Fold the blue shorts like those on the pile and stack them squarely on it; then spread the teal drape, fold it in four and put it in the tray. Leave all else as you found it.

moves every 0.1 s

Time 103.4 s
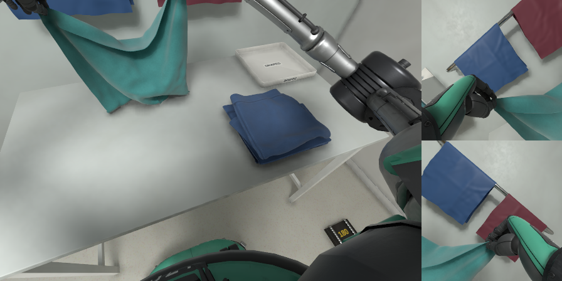C553 R476534389473577558467436569000t514542625i521552626m503551626r487547622l473549609e572548316 L410538361481582553528557423000t516454622i520442626m504449624r488452622l472450610e383527244 E480549

R499499498 L498497499
hold
hold
R500499500
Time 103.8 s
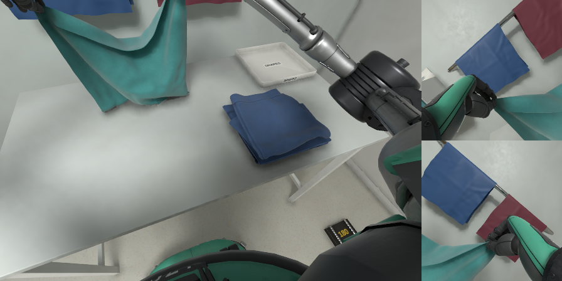C553 R476534389473577558467436569000t514542625i521552626m503551626r487547622l473549609e571548316 L409537361480582553528557423000t516454622i520442626m504449624r488452622l472450610e383527243 E480549

hold
hold
hold
hold
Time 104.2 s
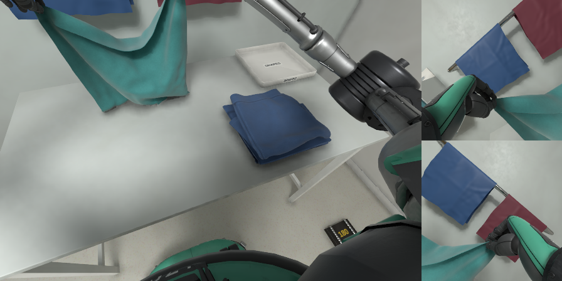C553 R476534389473577558467436569000t514542625i521552626m503551626r487547622l473549609e571548316 L409537361480582553528557423000t516454622i520442626m504449624r488452622l472450610e383527243 E480549

hold
hold
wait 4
R498497499501501500500 L496497498501500500500
R497493498 L491493497
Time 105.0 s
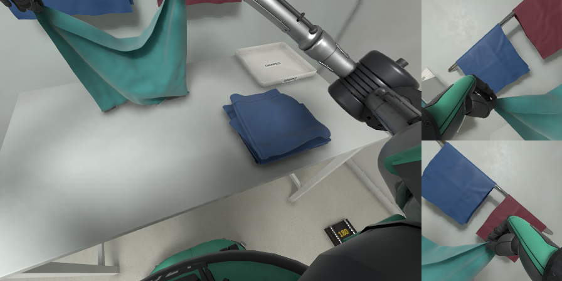C554 R475534389473576559468436569000t514542625i521552626m503551626r487547622l473549609e571548316 L408536360480582554528557423000t516454622i520442626m504449624r488452622l472450610e382527243 E480549

R494489497501501501500 L484488495502500501500
R493486496501502501500 L480484494503500501500e494493486
R492484495 L476481493503500501500
R491481495501502500500 L474479492503500501500
